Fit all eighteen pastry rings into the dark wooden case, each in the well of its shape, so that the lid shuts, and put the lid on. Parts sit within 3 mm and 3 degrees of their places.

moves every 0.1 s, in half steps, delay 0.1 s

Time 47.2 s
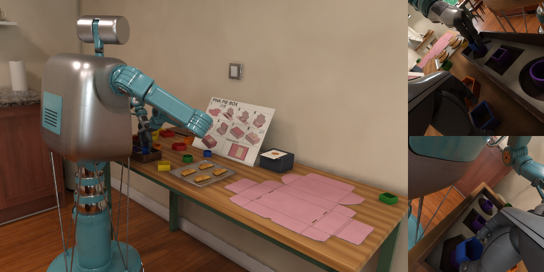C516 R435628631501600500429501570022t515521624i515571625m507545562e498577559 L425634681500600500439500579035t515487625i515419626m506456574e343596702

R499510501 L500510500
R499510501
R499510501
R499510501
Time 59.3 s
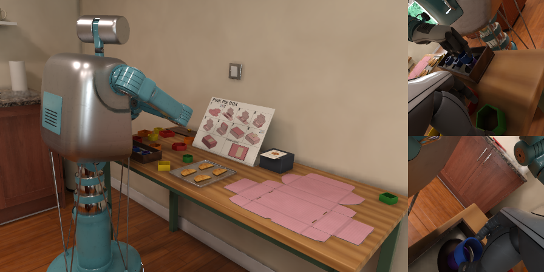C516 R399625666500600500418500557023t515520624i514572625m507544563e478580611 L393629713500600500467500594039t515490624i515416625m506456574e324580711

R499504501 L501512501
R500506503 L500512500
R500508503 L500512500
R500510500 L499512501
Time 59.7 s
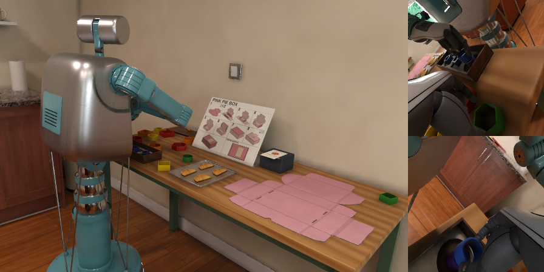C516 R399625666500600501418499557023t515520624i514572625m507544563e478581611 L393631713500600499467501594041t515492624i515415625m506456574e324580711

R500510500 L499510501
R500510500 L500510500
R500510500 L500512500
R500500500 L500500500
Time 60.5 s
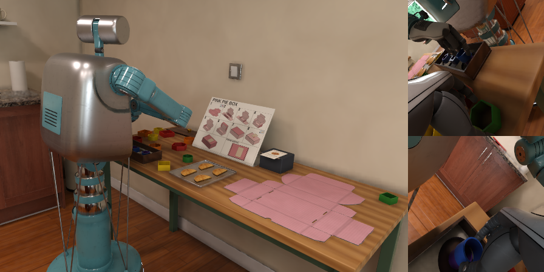C516 R399627667500600501418500557023t515520624i514572625m507544563e477582611 L393634713500600500467500594041t515492624i515415625m506456574e324581710

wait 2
R500500497501500501500
R502500496501500504500
R500502497501500504500 L500502500
R500506500 L500506500
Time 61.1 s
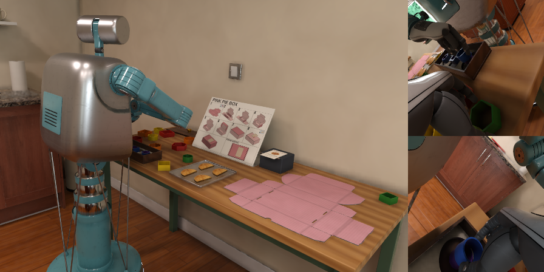C516 R399627666498600502418497557023t515520624i514572625m507544563e478582610 L393634713500600500467500594041t515492624i515415625m506456574e324581710

R500512500 L500510500
R500500500 L500500500
hold
hold
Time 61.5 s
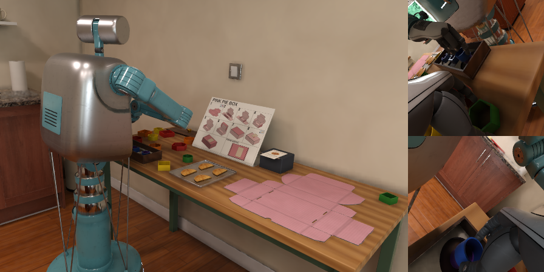C516 R399627666498600502418498557022t515521624i514571625m507544563e478582609 L393634713500600500467500594041t515492624i515415625m506456574e324581710

hold
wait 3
R500498500501500501500
R500496500504500502500
R501500499504500502500 L500502500
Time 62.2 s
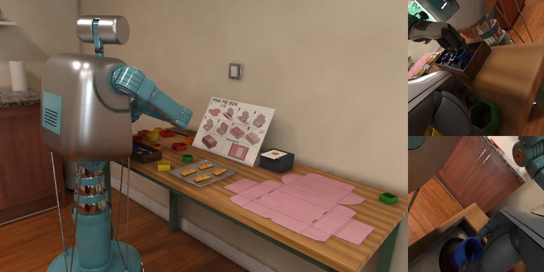C516 R399627666498600502418497557023t515520624i514572625m507544563e478582609 L393634713500600500467500594041t515492624i515415625m506456574e324581710

R501506499 L500504500
R500512500 L500506500
R500512500 L500506500
R500512500 L500506500
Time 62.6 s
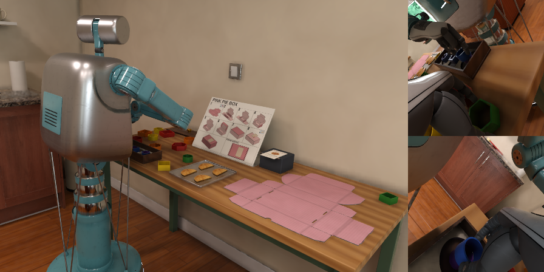C516 R399628666497600504418495557023t515520624i514572625m507544563e478583608 L393635714500600500467500594041t515492624i515415625m506456574e325581710

R500510500
R500510500
R500510500
R501512499
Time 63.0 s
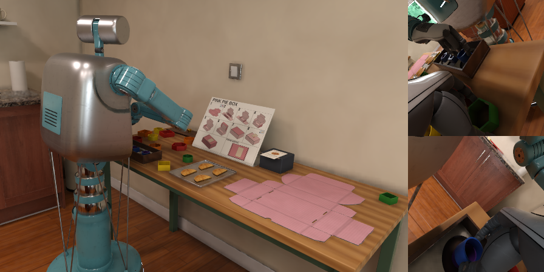C516 R399630666497600504418495557023t515520624i514572625m507544563e478584608 L393635714500600500467500594041t515492624i515415625m506456574e325582710

R500512500
R500512500
R500512500
hold
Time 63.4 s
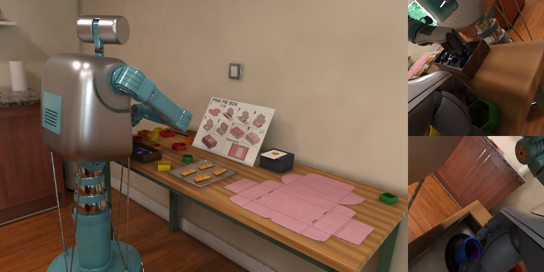C516 R399633666497600504418495557023t515520624i514572625m507544563e477585607 L393635714500600500467500594041t515492624i515415625m506456574e325582710

R500504500
hold
hold
R500500500t501509499i502490498 Lt500497500i500504500
Rt500503500i500497500 Lt500491500i500510500
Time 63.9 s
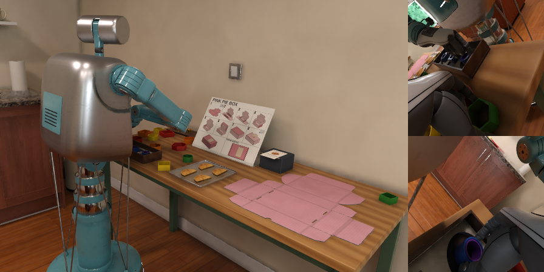C516 R399634666497600504418495557023t515520624i514572625m507544563e477586607 L393635714500600500467500594041t515492624i515415625m506456574e325582710

Rt500499500i500501500 Lt500489500i500512500
Rt500499500i500501500 Lt500490500i500512500
Rt500499500i500502500 Lt500499500i500500501
Rt500498500i500502500 Lt501498499i501504499
Rt500495500i500506500m500500502 Lt501492499i501509498m500500497
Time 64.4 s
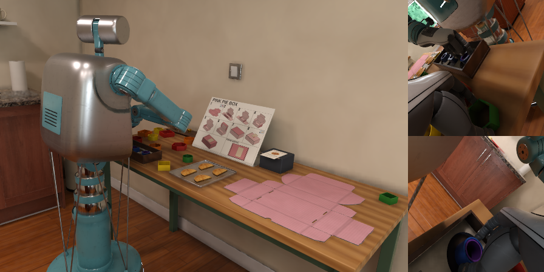C516 R399634666497600504418495557026t515517624i514574626m507544563e477586607 L393635714500600500467500594029t515484625i515424626m506456574e325582710

Rt500496500m500499506 Lt501488498i501513497
Rt500499500i500503500m500499507 Li501511498m500500497
Rm500500506 Lt500486498i501513498m500500497
R500496500i501500500m500500505 L500494500m500500497
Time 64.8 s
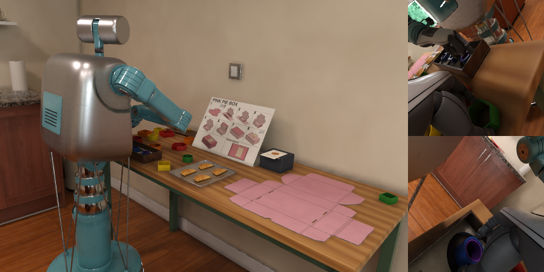C516 R399634666497600504418495557032t515514624i514579626m507543570e477586607 L393635714500600500467500594028t515484624i515426625m506456570e325582710

R500478500 L500474500m500500497
R504460499 L502452496500504500500t501486498m500500497
R519448491 L508434485500510500500
R538448482500498500500 L517432468500516500500m500500497
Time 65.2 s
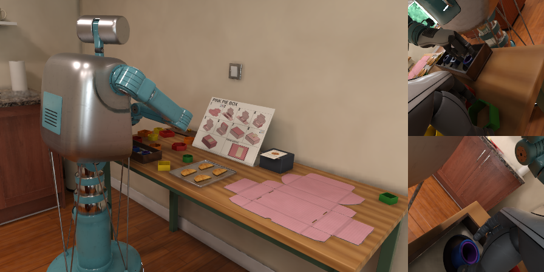C516 R400628666497600504418495557031t515515624i515579626m507543573e480583607 L393629713500600500469500595027t515484624i515426625m506456567e325579712

R567468470500496500500m500500501 L536454438500522500500
R590492460499494499500 L548484412500524500500
R602502455499494499500 L554498401500522500500m500499498
R600500456499494499500 L553500400500522500500
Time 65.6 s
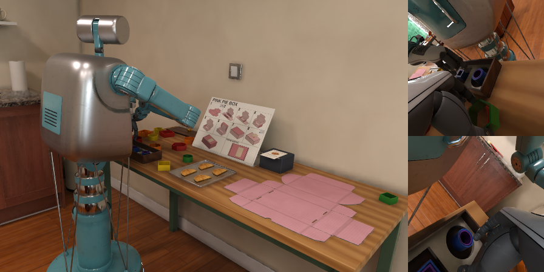C516 R415623659498600504416496555031t515515624i515579626m507543574e492577595 L401621699500600500484500599027t515484624i515426625m506456564e334583712

R600500456497494500500 L551500398499522501500
R602502458497494500500 L551500398499522501500
R602502458497494497500 L553502400500522500500
R602502458497494497500 L553500400499522499500
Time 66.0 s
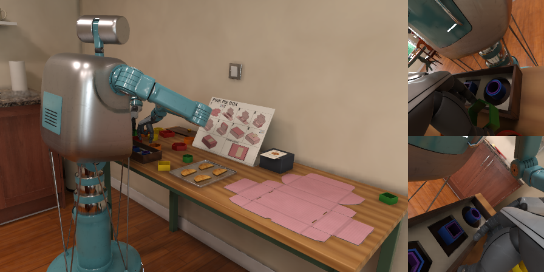C516 R436623649498600503414496551031t515515624i515579626m507543574e501570578 L412621677499600500500500600028t515484624i515426625m506455563e350590708

R603502457499494499500e521466428 L553500400499522499500
R603504457499494499500 L553498400499522499500
R602504455497494497500 L553498400500522500500e591496473
R600504456496494498500 L550498402500520500500e588486473
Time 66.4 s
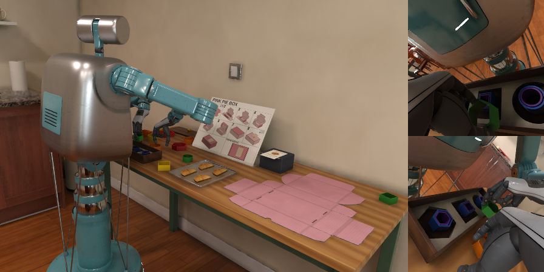C516 R455623641499600503412498548031t515515624i515579626m507543574e503565566 L421621659500600500514500599028t515484624i515426625m506455563e365593702

R597502459499494499500 L545498412499514499500e578480476
R590504463499494499500 L540500422499510499500e564486473
R576514468499494499500 L534502435e550494469
R562524474 L527506446
